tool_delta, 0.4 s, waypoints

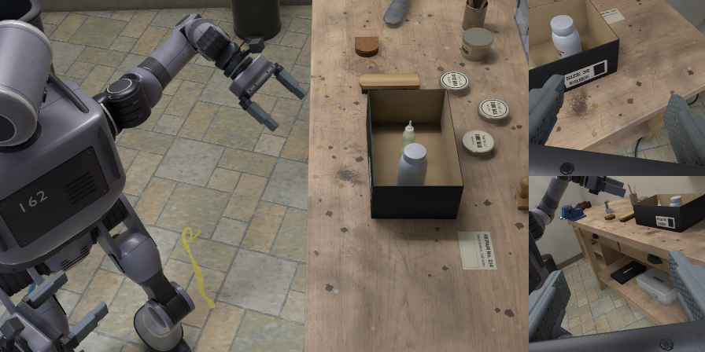R -398 992 612, 60 7 79, 79 6 -61, 94. L -26 992 1057, 71 52 -47, -60 11 -79, 94. Camera 1233, -6 75 66, 100 7 0

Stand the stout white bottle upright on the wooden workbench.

R500500500 L522436635526493472500
